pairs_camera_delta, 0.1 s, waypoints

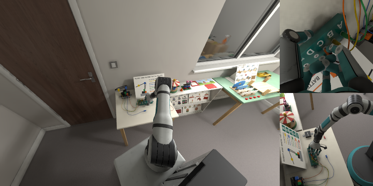R 70 92 1200, -46 33 82, -18 -94 28, 47, tips 0 -61 146, 11 -3 147, -12 -18 91, -7 10 147, 14 5 119. Base. Camera 966, 0 -71 -71

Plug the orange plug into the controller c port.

position x=-1 y=+5 z=+4 rotation rx=-0.2 ry=+0.4 rz=-0.5 grip=-15 thumb thumb_x=+0 thumb_y=-1 thumb_z=+0 index index_x=-14 index_y=+6 index_z=-9 middle middle_x=+0 middle_y=+1 middle_z=+2 ring ring_x=+9 ring_y=-12 ring_z=-8 little little_x=+2 little_y=+1 little_z=-3
